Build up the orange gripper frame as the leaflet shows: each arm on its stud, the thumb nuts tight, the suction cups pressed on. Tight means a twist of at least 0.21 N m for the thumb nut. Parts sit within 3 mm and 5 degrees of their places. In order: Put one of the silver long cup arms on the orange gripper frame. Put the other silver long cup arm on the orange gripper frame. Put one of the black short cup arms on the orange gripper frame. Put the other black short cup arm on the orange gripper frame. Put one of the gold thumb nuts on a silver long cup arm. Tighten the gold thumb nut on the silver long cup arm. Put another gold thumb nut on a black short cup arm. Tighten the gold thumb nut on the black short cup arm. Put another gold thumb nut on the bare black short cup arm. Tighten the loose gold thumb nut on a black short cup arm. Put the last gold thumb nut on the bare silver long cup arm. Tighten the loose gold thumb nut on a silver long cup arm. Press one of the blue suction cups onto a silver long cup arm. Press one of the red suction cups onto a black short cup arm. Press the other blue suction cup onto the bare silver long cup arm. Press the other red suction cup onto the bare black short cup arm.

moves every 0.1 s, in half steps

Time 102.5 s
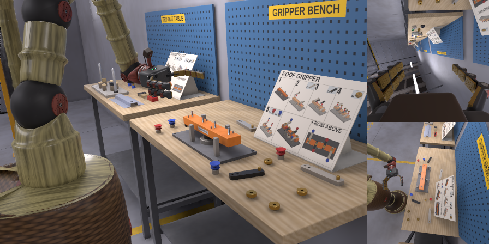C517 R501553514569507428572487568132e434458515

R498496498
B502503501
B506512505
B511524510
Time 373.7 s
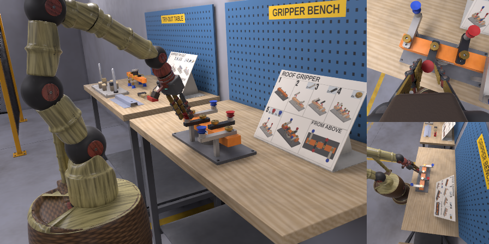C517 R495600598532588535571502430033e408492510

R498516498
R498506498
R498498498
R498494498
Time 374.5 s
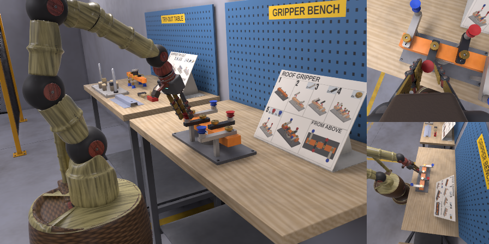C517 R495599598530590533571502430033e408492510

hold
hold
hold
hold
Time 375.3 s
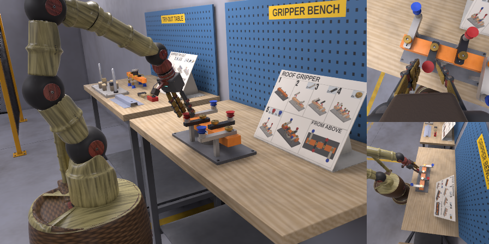C517 R495597598531589533571502430049e407492509

R490418488497500504500
R480404476493500505521
R466406464491500507500
R461420457491500507500
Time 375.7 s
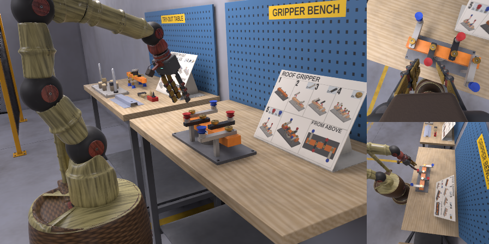C517 R491578594528591530571501430049e400491502

R459440454491500505500
R466464464493500505500
R476484474
R487496483
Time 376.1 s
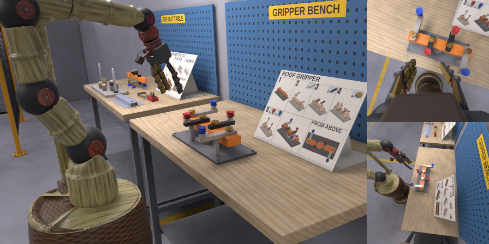C517 R484570586525593526571500430070e394493496

hold
hold
hold
hold
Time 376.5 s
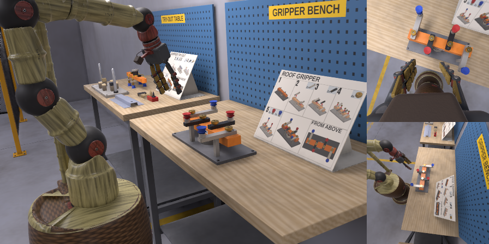C517 R483570585525594525571500430070e393493495

hold
hold
hold
hold
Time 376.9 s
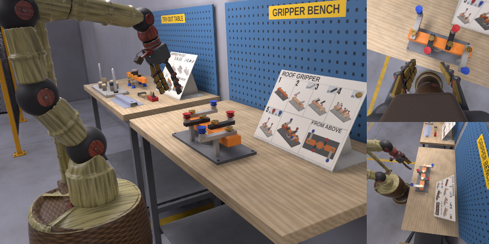C517 R483570585525594525571500430070e393493495

hold
hold
hold
hold
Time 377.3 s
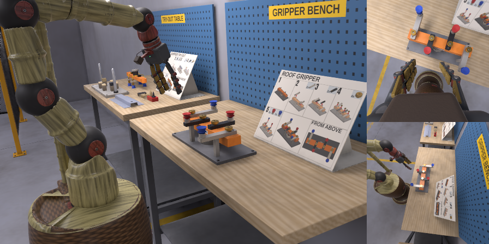C517 R483570585525594525571500430070e393493495

done
